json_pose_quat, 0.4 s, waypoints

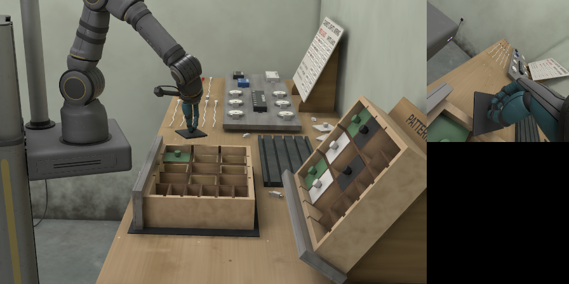R 337 -136 123, 2 2 -100, 47 88 3, 10, tips 12 27 104, 18 50 104, 3 49 106. Base. Camera -85 -1601 593, 30 90 -32, 95 -31 1
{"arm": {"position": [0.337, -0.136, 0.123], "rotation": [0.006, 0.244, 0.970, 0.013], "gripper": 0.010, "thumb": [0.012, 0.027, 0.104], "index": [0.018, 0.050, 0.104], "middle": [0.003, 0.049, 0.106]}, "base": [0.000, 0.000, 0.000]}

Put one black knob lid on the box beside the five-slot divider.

{"arm": {"position": [0.311, -0.303, 0.122], "rotation": [0.010, 0.408, 0.913, 0.013], "gripper": 0.000, "thumb": [0.014, 0.044, 0.098], "index": [0.017, 0.040, 0.101], "middle": [0.004, 0.041, 0.102]}}
